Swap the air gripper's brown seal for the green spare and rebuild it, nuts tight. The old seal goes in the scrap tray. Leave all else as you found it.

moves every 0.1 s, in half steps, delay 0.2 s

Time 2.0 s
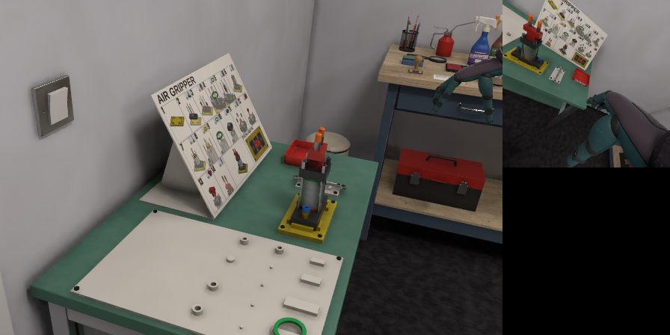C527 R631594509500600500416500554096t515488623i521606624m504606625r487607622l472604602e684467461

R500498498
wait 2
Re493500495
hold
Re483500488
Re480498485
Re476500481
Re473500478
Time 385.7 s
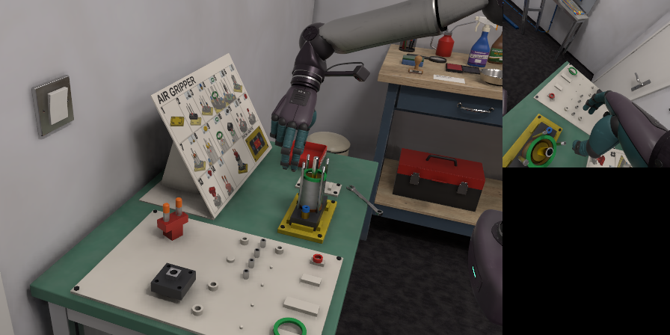C527 R534607468494600502466500406061t515509624i523585625m506585626r490540566l478539560e614522452

R536502533501498504500
hold
hold
hold
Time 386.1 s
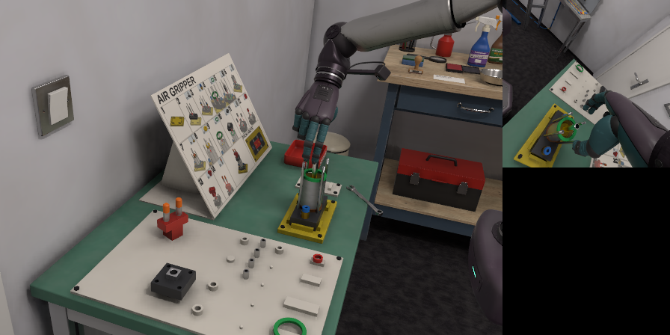C527 R543608476491599503467500406061t515509624i523585625m506585626r490540566l478539560e617521453

hold
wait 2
R502518498500502500500
R502540498
R502560496
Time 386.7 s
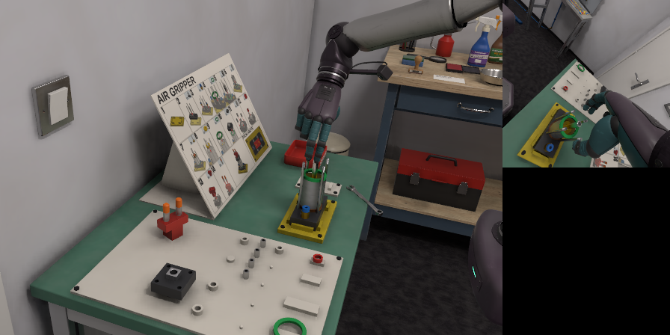C527 R543608477490599504467500406061t515509624i523585625m506585626r490540566l478539560e617521453

R502566496
R502558496
R502546498
R502530500500500500500
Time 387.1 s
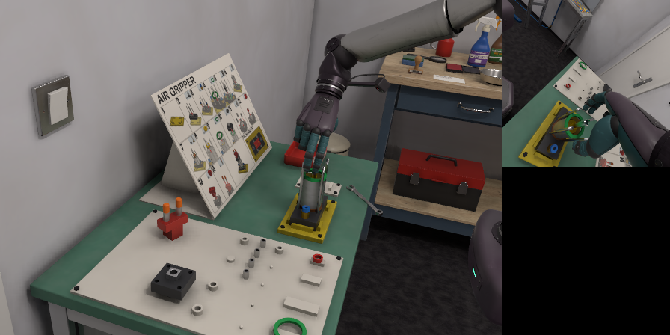C527 R543617476491599504466500406061t515509624i523585625m506585626r490540566l478539560e615523456

hold
hold
hold
Rt500505500i500495500m500495499
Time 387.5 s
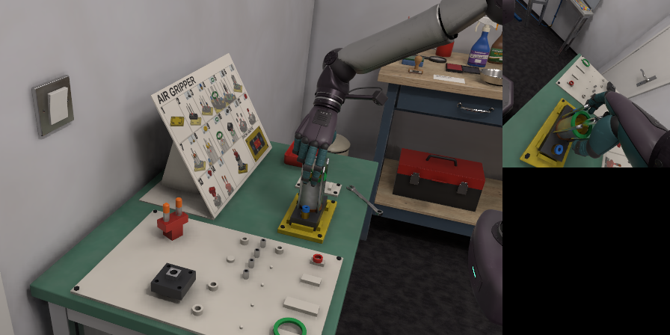C527 R543622476491599503466500406061t515509624i523585625m506585626r490540566l478539560e613524457

hold
Rt500505500i500495500m500495500
Rt500504500i500495500m500495500
Rt500504500i500495500m500495500
Rt500504500i500495500m500495500
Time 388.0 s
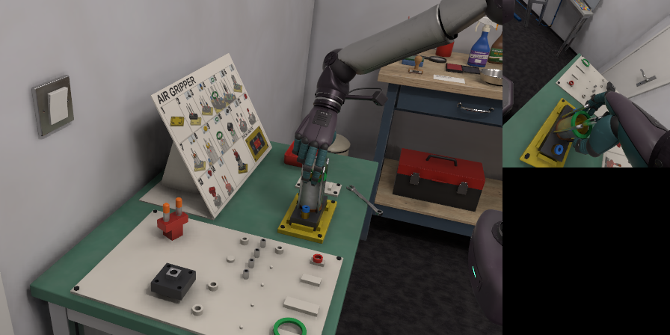C527 R543622476490599503466500406052t515514624i523580625m506580625r490540566l478539560e613524457

Rt500499500i500501500m500495500
Rt500503500i500499500m500499500r500500499l500500499
Rt501509499i500497499m500498499r500500497l501501498
Rt501513499i500495500m500498499l501500497
Rt501511499m500497499r500500497l501501497
